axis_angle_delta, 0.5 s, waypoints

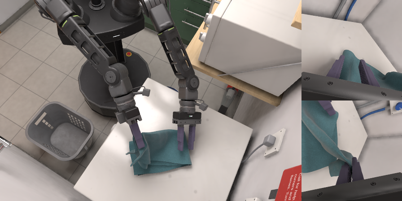R 811 34 1016, 79 10 -61, 59 18 79, 6. L 842 215 904, 83 -26 -48, -5 -91 41, 40. Camera 1028 4 1810, -42 13 -90, 27 96 1

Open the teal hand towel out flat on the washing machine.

right position: 0.6 1.1 -0.5; rotation: 0.09 -1.00 -0.03 1.9; gripper: 0.4
left position: -1.5 0.8 2.3; rotation: 0.66 -0.28 -0.70 0.7; gripper: 4.4
